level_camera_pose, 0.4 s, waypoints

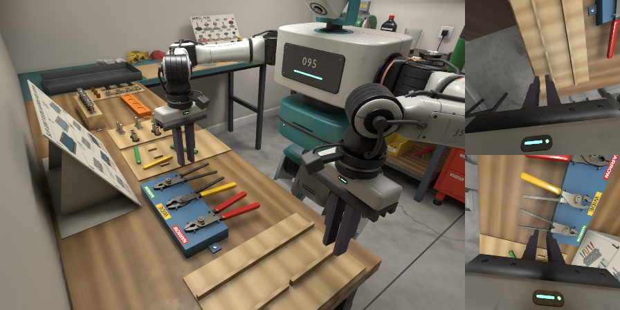R -130 440 686, 0 100 0, -76 0 -65, 21. L 189 408 357, 0 100 0, -47 0 88, 15. Base. Camera 521, 0 53 85, 100 -1 0
R467610422500600500424500435021 L547602339500600500453500588015 B500500500

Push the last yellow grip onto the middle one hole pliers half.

R456610428500600500401500489021
